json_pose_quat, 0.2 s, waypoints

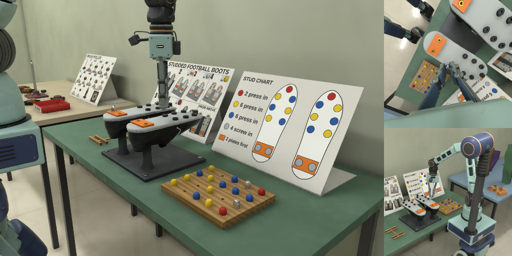R 457 2 203, 0 0 -100, 62 79 0, 14. Base. Camera -37 -772 404, 58 76 -30, 79 -61 0
{"arm": {"position": [0.457, 0.002, 0.203], "rotation": [0.000, 0.326, 0.945, -0.002], "gripper": 0.014}, "base": [0.000, 0.000, 0.000]}

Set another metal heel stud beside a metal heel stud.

{"arm": {"position": [0.438, 0.042, 0.201], "rotation": [0.000, 0.163, 0.987, 0.002], "gripper": 0.000}}
